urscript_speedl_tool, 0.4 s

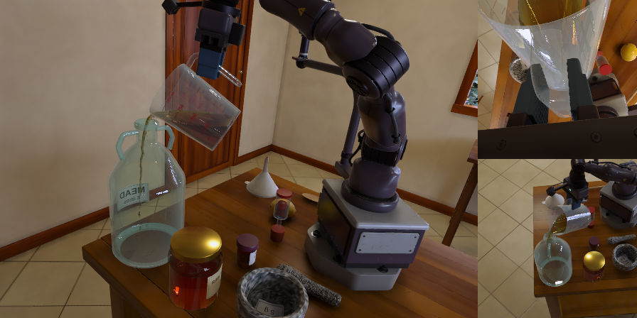R -49 87 628, -14 99 2, 15 0 99, 22. Camera 532, 4 39 92, 100 -9 0

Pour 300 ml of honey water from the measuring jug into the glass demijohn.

speedl(in_tool([0.003, 0.007, -0.003, 0.00, -0.04, -0.05]), a=5)
rq_move(255)
